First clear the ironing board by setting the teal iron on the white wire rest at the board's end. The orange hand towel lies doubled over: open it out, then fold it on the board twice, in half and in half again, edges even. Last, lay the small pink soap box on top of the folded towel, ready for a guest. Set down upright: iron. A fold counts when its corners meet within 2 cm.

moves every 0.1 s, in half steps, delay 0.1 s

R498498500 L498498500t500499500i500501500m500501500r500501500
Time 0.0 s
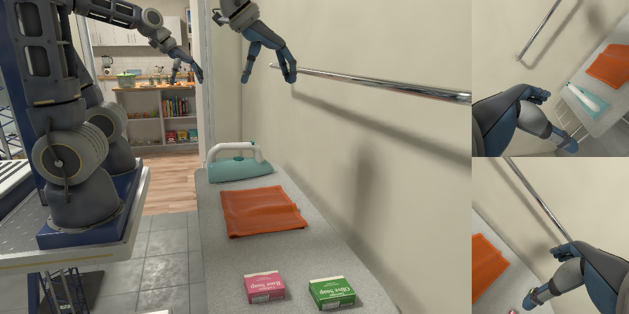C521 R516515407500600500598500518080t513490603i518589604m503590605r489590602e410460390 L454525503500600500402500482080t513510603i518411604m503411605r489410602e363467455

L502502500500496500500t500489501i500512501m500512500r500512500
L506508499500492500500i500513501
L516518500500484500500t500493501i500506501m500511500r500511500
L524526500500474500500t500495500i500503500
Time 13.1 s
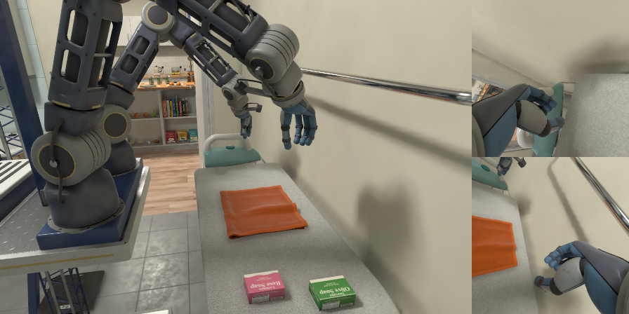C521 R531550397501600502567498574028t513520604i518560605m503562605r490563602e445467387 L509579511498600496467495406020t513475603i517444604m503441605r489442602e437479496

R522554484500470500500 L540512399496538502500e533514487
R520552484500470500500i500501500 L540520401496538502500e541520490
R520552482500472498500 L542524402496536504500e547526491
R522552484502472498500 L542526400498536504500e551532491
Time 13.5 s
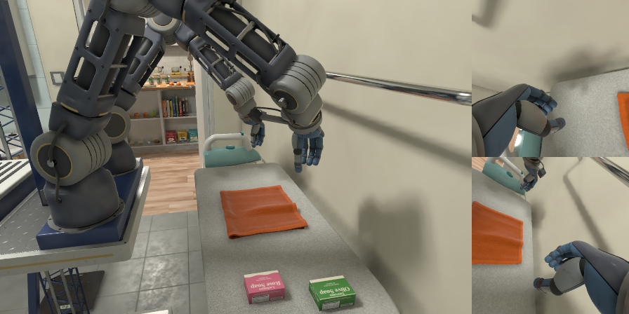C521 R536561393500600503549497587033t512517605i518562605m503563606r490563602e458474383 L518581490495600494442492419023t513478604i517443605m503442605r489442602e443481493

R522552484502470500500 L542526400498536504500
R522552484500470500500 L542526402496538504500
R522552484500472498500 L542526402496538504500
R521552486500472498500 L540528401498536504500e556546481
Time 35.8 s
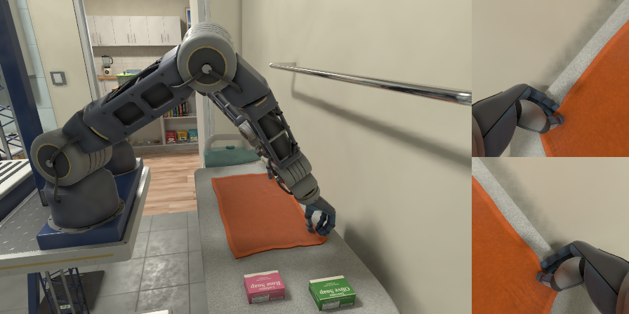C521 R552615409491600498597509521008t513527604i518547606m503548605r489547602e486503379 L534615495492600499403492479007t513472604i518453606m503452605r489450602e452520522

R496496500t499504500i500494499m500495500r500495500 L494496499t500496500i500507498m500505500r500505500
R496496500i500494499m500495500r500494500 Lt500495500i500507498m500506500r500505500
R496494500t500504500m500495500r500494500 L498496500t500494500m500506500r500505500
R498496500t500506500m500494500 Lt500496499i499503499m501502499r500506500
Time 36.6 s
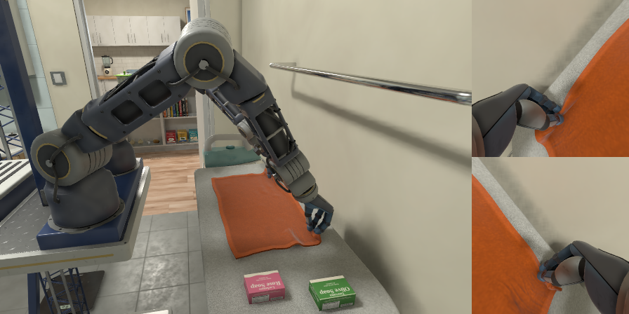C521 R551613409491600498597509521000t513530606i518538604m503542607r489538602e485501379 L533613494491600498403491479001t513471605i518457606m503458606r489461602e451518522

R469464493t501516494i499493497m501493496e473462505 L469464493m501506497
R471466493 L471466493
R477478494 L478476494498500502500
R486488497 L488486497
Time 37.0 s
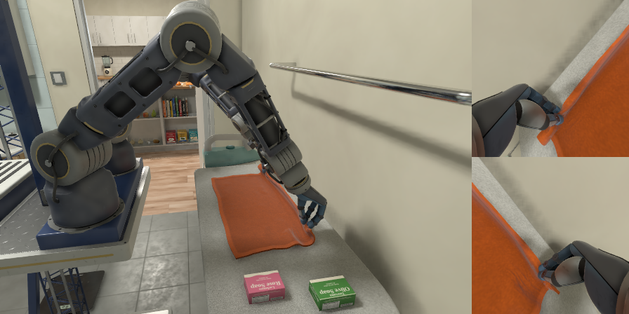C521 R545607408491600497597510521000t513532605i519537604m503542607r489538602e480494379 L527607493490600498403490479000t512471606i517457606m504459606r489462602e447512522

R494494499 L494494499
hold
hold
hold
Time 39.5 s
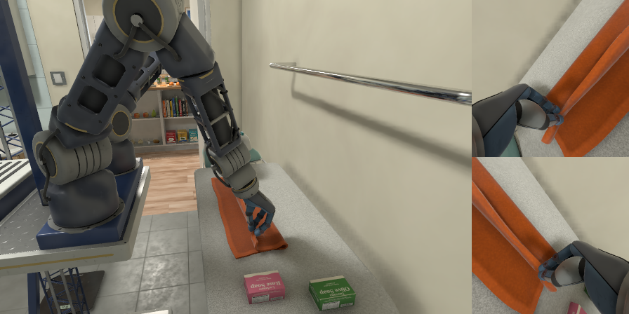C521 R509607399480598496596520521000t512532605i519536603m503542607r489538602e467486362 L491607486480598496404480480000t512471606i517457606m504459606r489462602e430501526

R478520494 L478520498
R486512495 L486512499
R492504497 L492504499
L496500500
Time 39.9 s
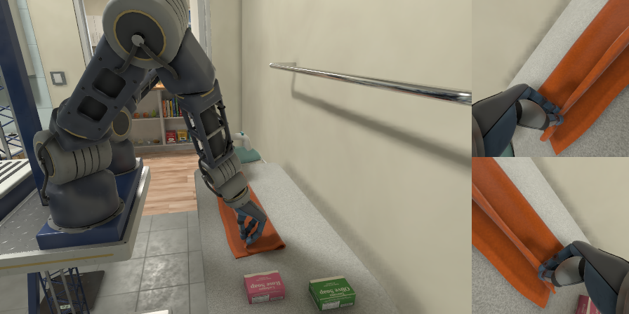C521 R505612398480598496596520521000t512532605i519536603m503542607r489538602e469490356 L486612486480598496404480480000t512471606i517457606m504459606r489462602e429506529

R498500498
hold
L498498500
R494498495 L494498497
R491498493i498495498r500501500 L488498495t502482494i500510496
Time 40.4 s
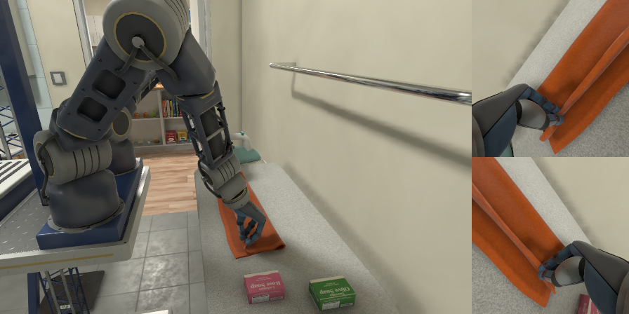C521 R504612398480598496596520521000t512532605i519536603m503542607r489538602e469491356 L486612486480598496404479479000t512471606i517457606m504459606r489462602e429506529

R487498493t501509497i498501500m500498498r499505500 L486498495t501488496i501504498m499501498r500495501
R487498493t500498499i499512502m500509500r499512501 L486498495t501499498i501492501m499490500r499489501
R490498495t500490500i500517502m500513499r499520502 L488498497t500507499i500486500m500485499r500483500
R494498499t501488500r501513500 Lt500508499i500484500m500487499r500488500
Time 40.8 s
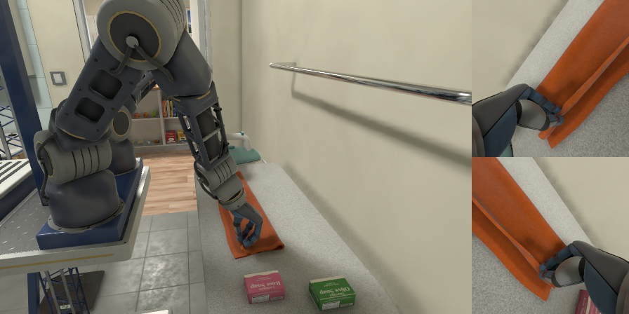C521 R502612396480598496596520520000t512532604i518542605m503545606r489545603e468491355 L484612485480598496404479479004t513472605i518456606m503454606r489455603e429506530

R496498500i500513500m500509499 L496498498i500487499m500491499r501494499
R496498500t500496500r501503498 Li500494499m500496500r501495500
R496498500r500503499 L496498498t500501500
R496498500t500496500i499505500m500505500r500506500 L496498500t500504500i500496500m500495500r500492500
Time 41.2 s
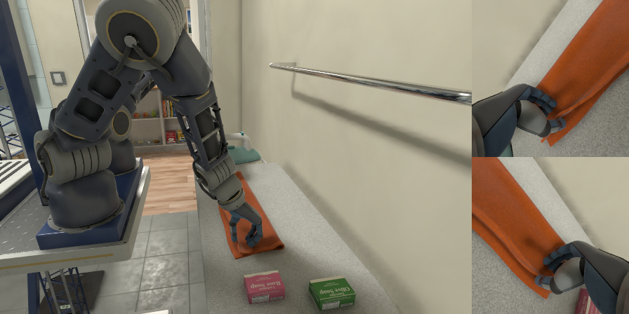C521 R502612396480598496596520521023t513521604i518557605m503557605r490556602e468490354 L483612484480598496404479480024t513479604i517442605m503442605r490444602e428506530

R494492499500500502500t500495500i500505500m500506500r500506500 L494492499500500502500t500505500m500495500
R492484499 L494484499t500504500
R490466499498500504500 L490466497500500504500r500498500
R488452497497500506500i500501500 L488452497497500506500
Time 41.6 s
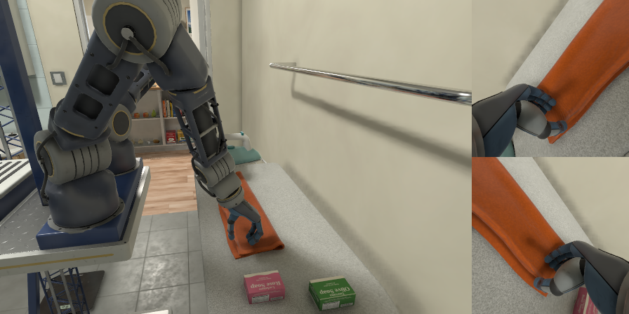C521 R501611396479598496596521521032t512517604i518561605m503562605r490562602e466488356 L482611484479598496404479480032t512483604i518438606m503438605r490438602e428504529

R488452497499500506500e457446550 L488452497497500506500
R490464499500500504500t500497500i500504500m500503500r500503500e466462541 L490462499
R493478511500494502500e483478530 L491470507500500504500
R495488528500488500500t500497500r500503500e498492524 L490470521e468468481
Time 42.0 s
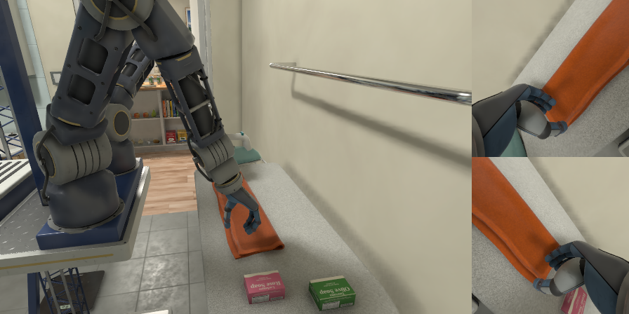C521 R499601396476597494595525521036t512515604i518564605m503564605r489564602e458478365 L480601484475597495405475480033t512484604i518438606m503437605r490437602e423493522

R495492550500478500500e507498527 L484456541500500502500e446456473
R493492568500470500500e510496537 L477442554500502504500e427444461
R490490579500466498500e512496545 L474432564e417452464
R492490586502464498500e511496551 L473428568498502504500e409476485
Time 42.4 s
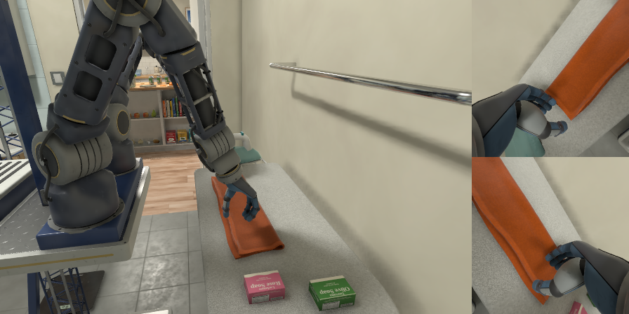C521 R498600407477597490589525537040t512513604i518566605m503566605r489566602e459476372 L476591493473596495406472480033t512484604i518438606m503437605r490437602e412483516

R491488588502464498500e509496555 L475426570498502504500e405500507
R492488586502464498500e504496561 L479426568500504504500e412516517
R490488585500464498500e500494566 L487426567500504500500e428522519
R492488586500462498500 L498426566500502498500e446522517
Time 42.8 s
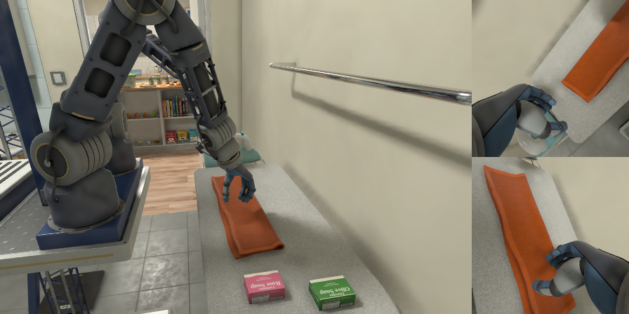C521 R497598423481597486579524557040t512513604i518566605m503566605r489566602e460475384 L473577506471595494406470482033t512484604i518438606m503437605r490437602e393481515

R492488586502462498500 L508428565500500496500e464520517
R492490586502464498500 L514432560500500496500e479518514
R490494583502464500500 L512448545502500496500e491512511
R488498581502464500500 L507466529e495508508
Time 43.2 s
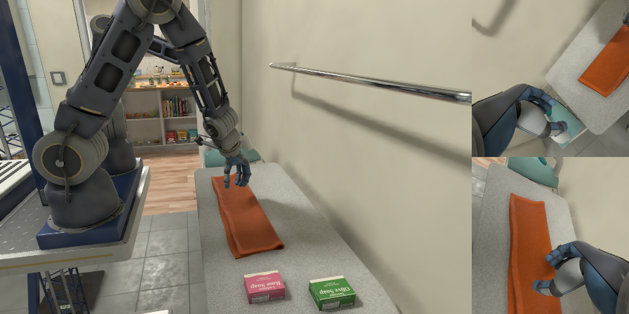C521 R495596444487597482558522578040t512513604i518566605m503566605r489566602e458475400 L474561521474596495405473482033t512484604i518438606m503437605r490437602e384486518

R488502579502462498500 L503482512500500498500e500502504
R488508577502462498500
R486510577502464498500
R486510577502464500500
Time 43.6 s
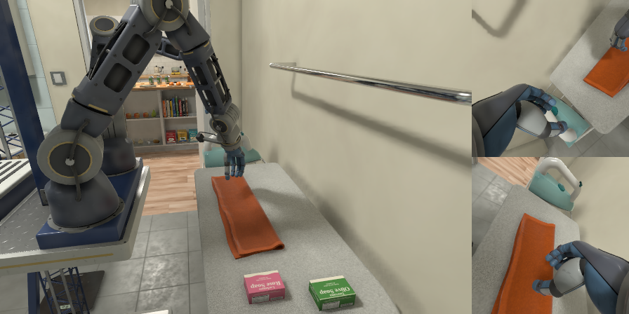C521 R493597461492598480534521592040t512513604i518566605m503566605r489566602e459477413 L475558524475597495405474482033t512484604i518438606m503437605r490437602e383486519

R486510577504464500500
R487510575504464498500
R487510575502464498500
R487510575502462498500 L498498500
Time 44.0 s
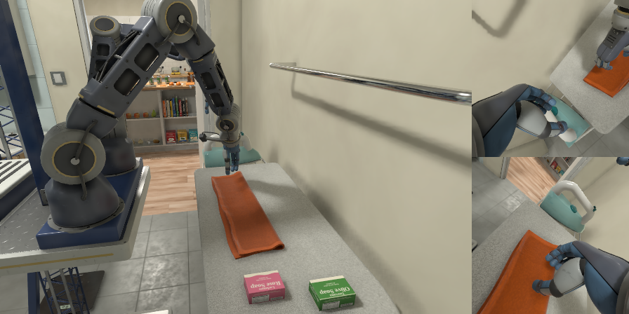C521 R491600477498598481509519598040t512513604i518566605m503566605r489566602e461483423 L475558524475597495405474482033t512484604i518438606m503437605r490437602e383486519

R487510571502464500500e505534549
R490508565504468500500e504532545
R491506551504476500500e503526532
R495504532502484500500e504518518 L498498498
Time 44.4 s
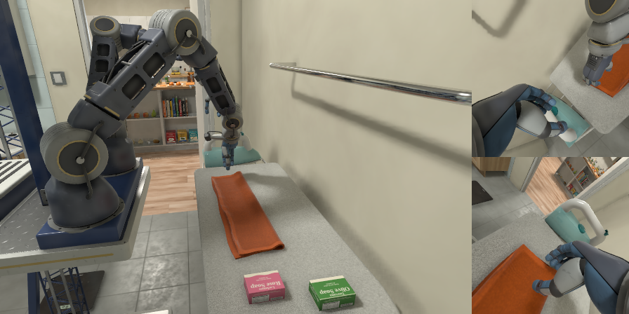C521 R489602491502598482486518597040t512513604i518566605m503566605r489566602e462489433 L475558524475597495405474482033t512484604i518438606m503437605r490437602e383487519

R494502516
R498498504500498498500
hold
hold
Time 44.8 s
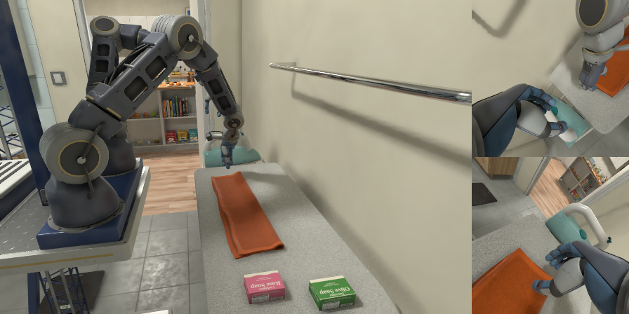C521 R489603495504598483479518596040t512513604i518566605m503566605r489566602e462492436 L475558524475597495405474482033t512484604i518438606m503437605r490437602e383487519

hold
R498498500
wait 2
R498498498
hold
L498498498
hold
R498502498
R496512500
R496526500
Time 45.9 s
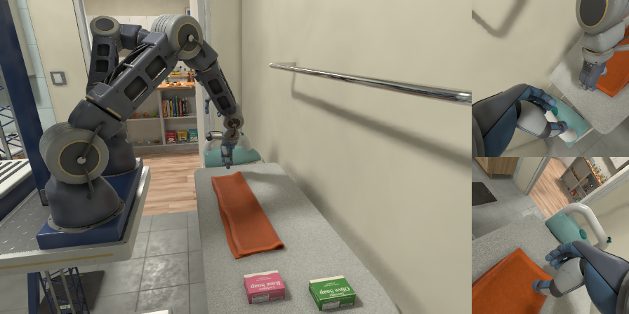C521 R489603495504598483479518596040t512513604i518566605m503566605r489566602e462492436 L475558524475597495405474482033t512484604i518438606m503437605r490437602e383487519

R496538502 L498498498
R496540502
R494536499
R498526498
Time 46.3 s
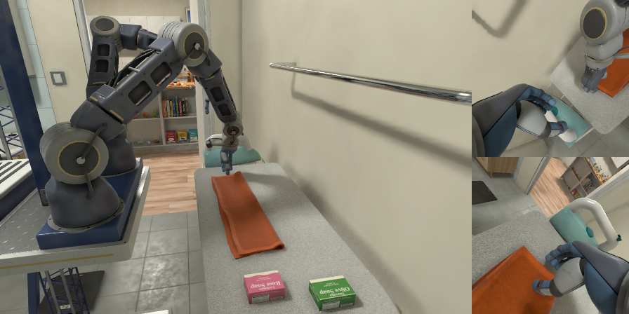C521 R488610496504598483479518596040t512513604i518566605m503566605r489566602e466496437 L475558524475597495405474482033t512484604i518438606m503437605r490437602e383487519

R498518498
R498508498t500506500i500495500m500495500r500495500
R498502496
R499500494i500495500r500495500
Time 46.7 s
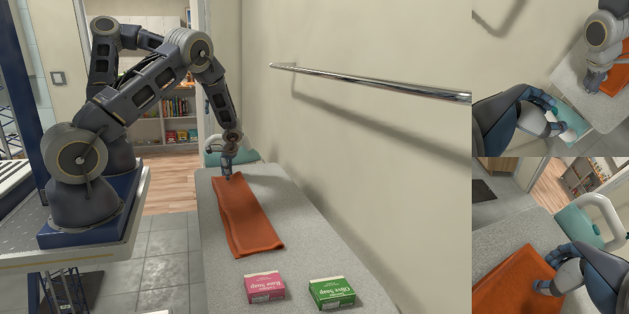C521 R488615496504598483480518596038t512514604i518565605m503565605r489565602e468499438 L475558524475597495405474482033t512484604i518438606m503437605r490437602e383487519

R499498494t500504500i500495500m500495500r500495500
R499498494t500504500i500495500m500495500r500495500
R501498494i500495500r500495500
R501498492t500504500i500495500m500495500r500495500
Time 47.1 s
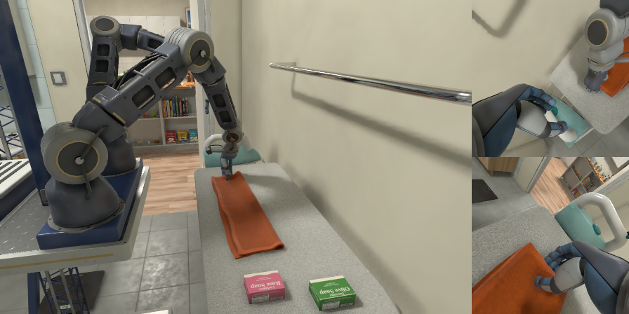C521 R488615495504598483479518596026t512520604i518558605m503558605r489559602e469499437 L475558524475597495405474482033t512484604i518438606m503437605r490437602e383487519

R501496492t500504500i500495500m500495500r500495500
R501494494t500504500i500495500m500495500r500495500
R498494496t500504500i500495500m500495500r500495500
Rt500505500i500495500m500495500r500495500
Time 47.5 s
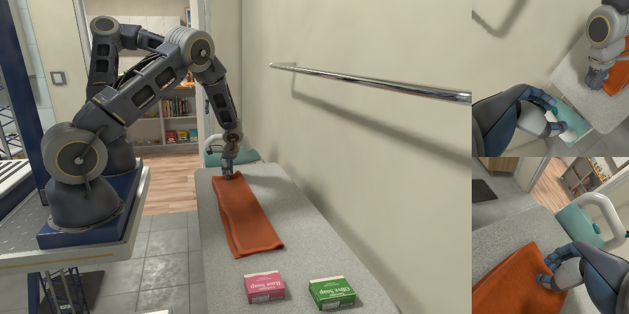C521 R488615494504598483479518596017t512524605i518553605m503553605r489553602e469499436 L475558524475597495405474482033t512484604i518438606m503437605r490437602e383487519

R498496498t500505500i500494500m500495500r500495500
R498496498t500505500i500494500m500495500r500495500
Rt500506500i500494500m500495500r500495500
Rt500507500i499493499m500494500r500495500
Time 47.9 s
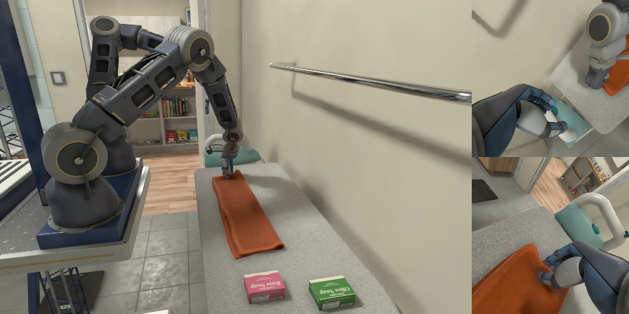C521 R488614493504598483479518596007t512528605i518547606m503548606r489547602e469498436 L475558524475597495405474482033t512484604i518438606m503437605r490437602e383487519

Rt500508499i499492498m501493499r500495500
R498492496t500504499m501492499r500494500
R501484488t501510497m501496498
R504474478t501517495i499492497m500495497
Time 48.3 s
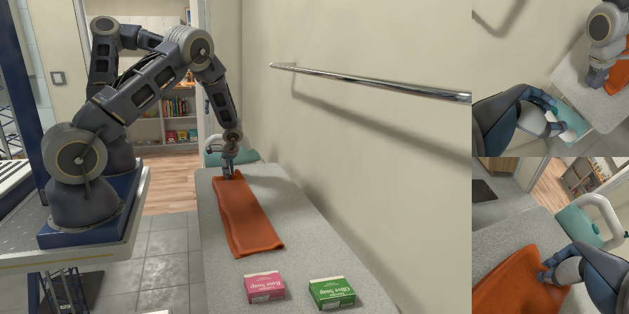C521 R488614493504598483479518596004t512528606i518543606m503544607r489541603e469498435 L475558524475597495405474482033t512484604i518438606m503437605r490437602e383487519

R505462470t502523493i499490496m500494496
R505460470t502523492i499489495
R503466474
R502478484
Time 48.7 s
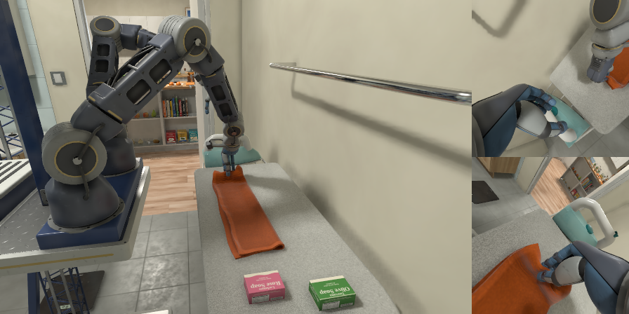C521 R490607488504598483479518596002t512529606i518543606m502545607r489538603e467492431 L475558524475597495405474482033t512484604i518438606m503437605r490437602e383487519

hold
hold
R498498498
hold
R499494492
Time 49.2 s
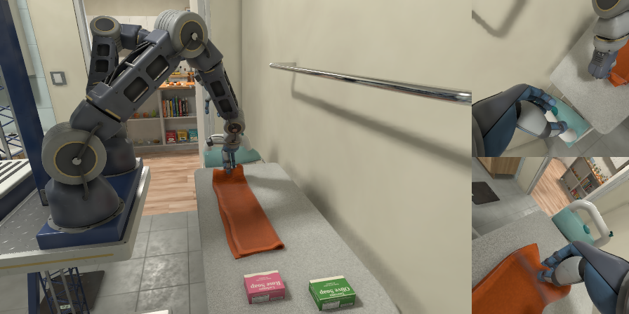C521 R490604486504598483479518596002t512530606i519543606m502545607r489538603e466490429 L475558524475597495405474482033t512484604i518438606m503437605r490437602e383487519

R502486482
R506470464
R511456445e484464462
R513446429e477458451
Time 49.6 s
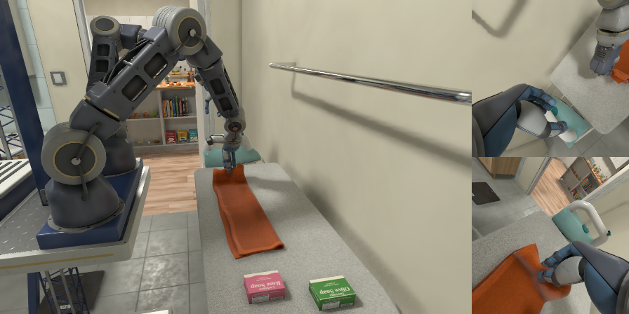C521 R491603483504598483480518596002t512530606i519543606m502545607r489538603e465488426 L476558524475597495405474482033t512484604i518438606m503437605r490437602e383487519

R516440421e473456447 L498498498
R516444415e473460445
R517452409e477466448
R518466403e483474448
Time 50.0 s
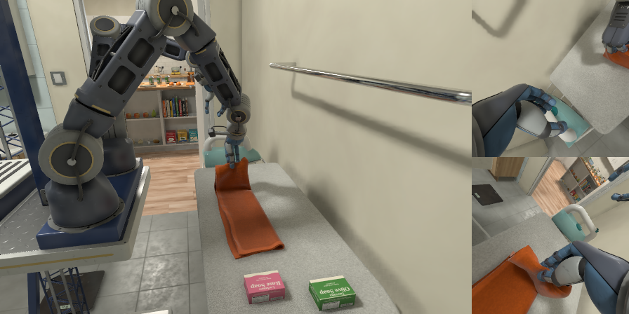C521 R494590466504598483480518596002t512530606i519543606m502545607r489538603e460479415 L475558524475597495405474482033t512484604i518438606m503437605r490437602e383486519

R520476397e489480449
R522488396e497490453
R520502399
R519516405
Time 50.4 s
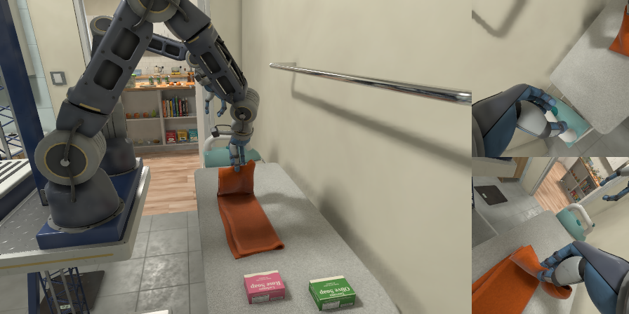C521 R499585445504598483479518596002t512530606i519543606m502545607r489538603e457474404 L476558524474597495405474482033t512484604i518438606m503437605r490437602e383487519

R517530409
R517540413
R516544417
R515542425
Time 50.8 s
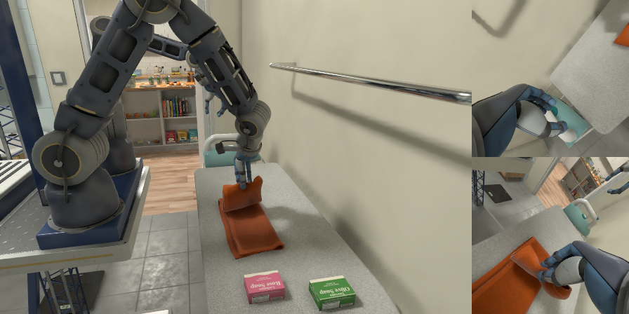C521 R503591426504598483479517596002t512530606i519543606m502545607r489538603e462476395 L476558524475597495405474482033t512484604i518438606m503437605r490437602e383487519

R512540435
R509540445
R509538453
R508536459e528526483
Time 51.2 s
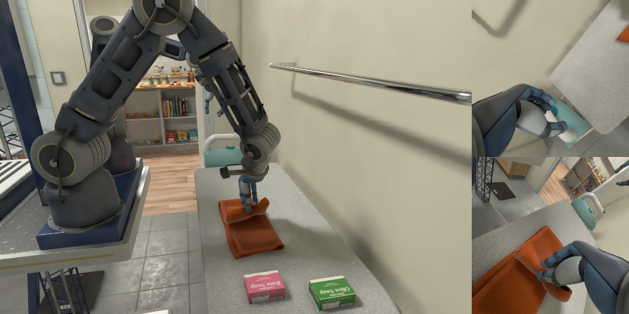C521 R506600412504598483479518596002t512530606i519543606m502545607r489538603e469482388 L476558524475597495405474482033t512484604i518438606m503437605r490437602e383487519

R508534461
R505528468
R504518476
R501510486
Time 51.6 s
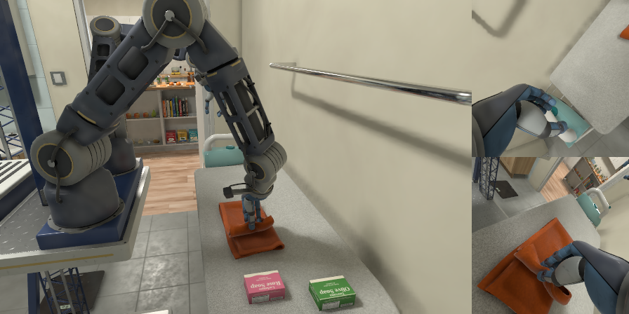C521 R508607404504598483479518596002t512530606i519543606m502545607r489538603e474487384 L476558524475597495405474482033t512484604i518438606m503437605r490437602e383487519

hold
R498500498
hold
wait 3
R501498494
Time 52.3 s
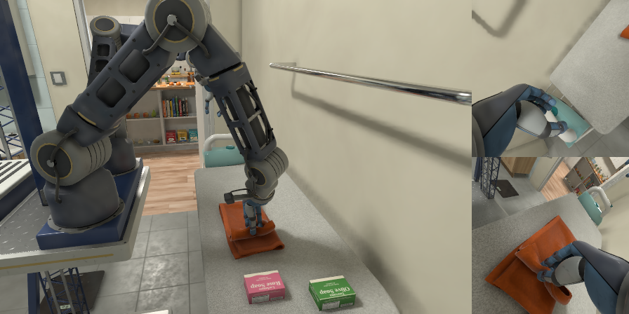C521 R508609402504598483479518596002t512530606i519543606m502545607r489538603e475488382 L476558524475597495405474482033t512484604i518438606m503437605r490437602e383487519

R503498488
R506498480
R508498477t502521493i498489496
R508498479t501514495i498495498m501498497r500505500
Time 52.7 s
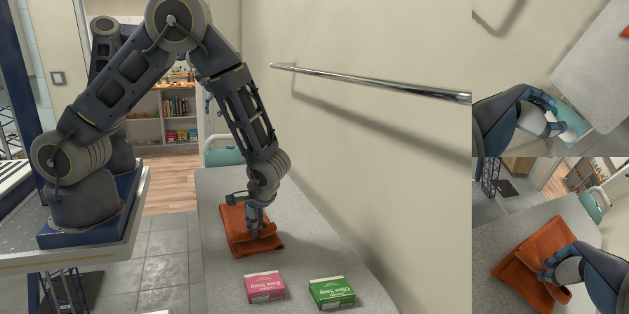C521 R509609399504598483479518596002t512530606i519543606m502545607r489538603e475488381 L476558524475597495405474482033t512484604i518438606m503437605r490437602e383487519

R505498486t501501498i499509501m501508499r499512501
R501500492t500492498i499514500m501510499r500518500
R501500494t501491498i499516500m501513499r500513500
R499498494t500490499i499513498r501506499
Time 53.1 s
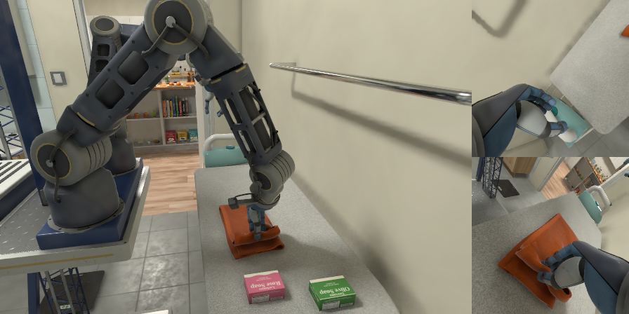C521 R510609397504598483479518596012t512527604i518551607m503553606r489552603e476489380 L476558524475597495405474482033t512484604i518438606m503437605r490437602e383487519

R499498494t500495500i500506499m500505500r500505499
R499498492m500501500r500504500
R501498488t500495501i500504500m500505501r500509500
R505494474t500492500i500508500m500508500r500510500
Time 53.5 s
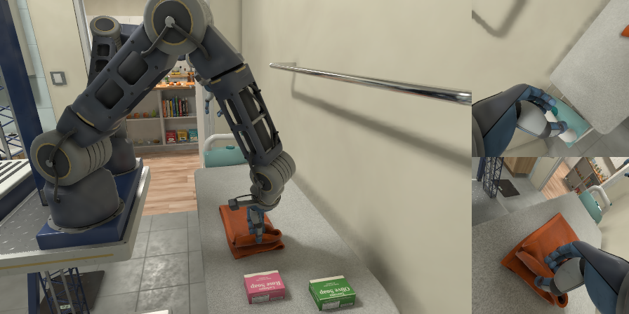C521 R511609395504598483479518596027t513519604i518559605m503559605r489558602e476489379 L476558524475597495405474482033t512484604i518438606m503437605r490437602e383487519

R506492462r500509500
R507490452502500500500t500495500
R505488448504500500500t500496500i500504500m500504500r500504500
R500478438508502501500t500485500i500515500m500515500r500514500e491498471
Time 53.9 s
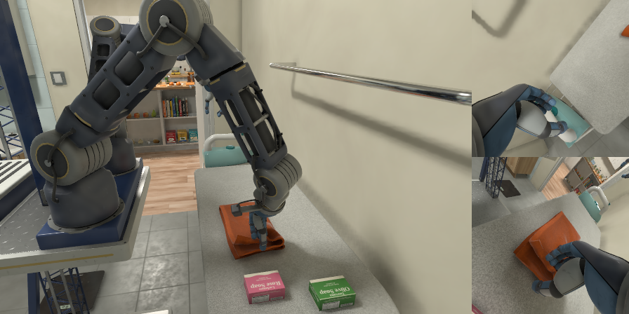C521 R512608387504599484479517596043t512512604i518567605m503567605r489568602e475489376 L476558524475597495405474482033t512484604i518438606m503437605r490437602e383487519

R495466429512502503500
R491456423516502504500
R487454424518504504500
R488462439516504504500
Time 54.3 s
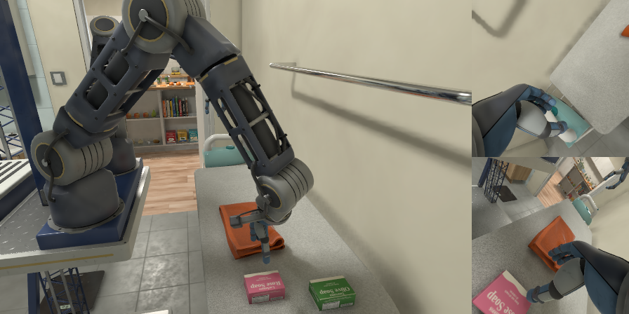C521 R511600372502600493481507598070t512498604i518581606m503581605r489581602e472488368 L476558524475597495405474482033t512484604i518438606m503437605r490437602e383487519

R492474459512502501500r500501500
R496488480
hold
hold
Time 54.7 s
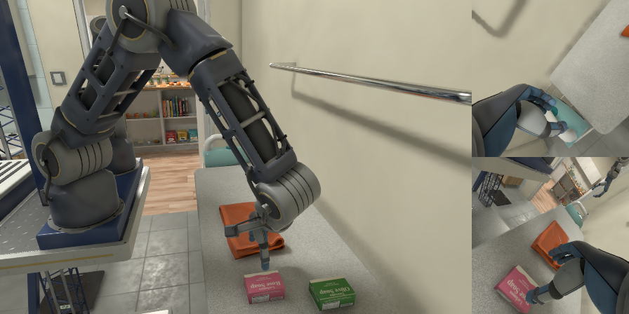C521 R510596365501600500482500598072t512497604i518582605m503582605r489582602e469488362 L476558524475597495405474482033t512484604i518438606m503437605r490437602e383487519

hold
R499510494t500504501i500499500m500499500r500498500
R499522486t500509501i500497500m500498500
R502536476t500503500i500499500m500499500
R505542474500502500500t500505500i500498500m500498500r500496500
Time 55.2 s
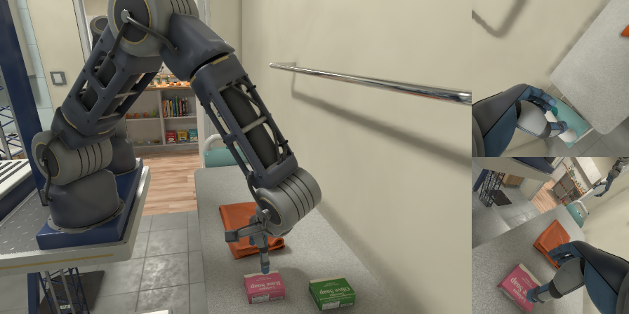C521 R510598364501600500482500598068t512500605i518580606m503581605r489581602e470490360 L476558524475597495405474482033t512484604i518438606m503437605r490437602e383487519

R504542480t500499500m500499500
R501538490t500504500i500496500m500497500
R498534496t500501500i500499500m500499500
R498532500t500505500i500498500m500498500
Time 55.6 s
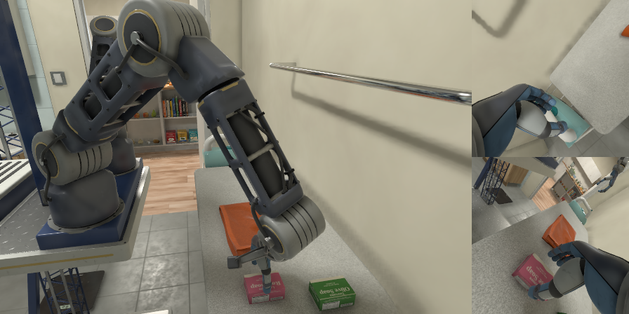C521 R511607360500600500483500599062t512503605i518578606m503579605r489577602e474497356 L476558524475597495405474482033t512484604i518438606m503437605r490437602e383487519

R498524500t500497500
R498516500
R498508500m500499500
hold
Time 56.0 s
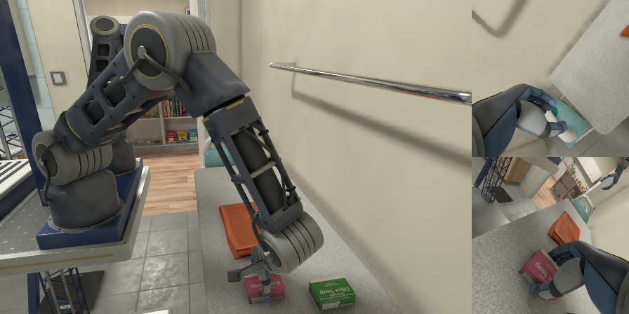C521 R511613360500600500483500599060t512504605i518576606m503577605r489577602e476500354 L476558524475597495405474482033t512484604i518438606m503437605r490437602e383487519

hold
Rt500504500i500495500m500494500r500494500
Rt500510500i500489500m500488500r500488500
Ri500489500m500488500r500488500
Rt500509500i500489500m500489500r500490500
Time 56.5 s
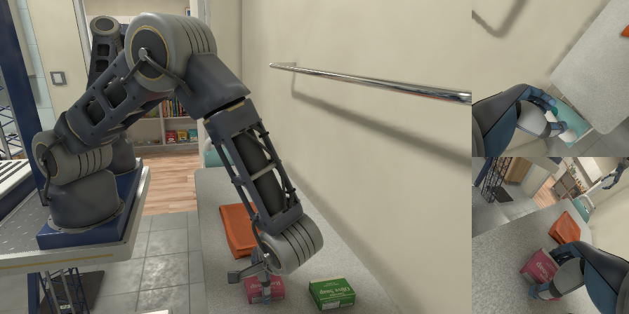C521 R511614360501600500483500599057t512504605i518574606m503574605r489574602e476501354 L476558524475597495405474482033t512484604i518438606m503437605r490437602e383487519

Rt500499500i500500499m500501500r501500500
Rt500505499i500499499m500501499r500499500
Rt500511499i500498499m500501499
Rm500498499r500499500
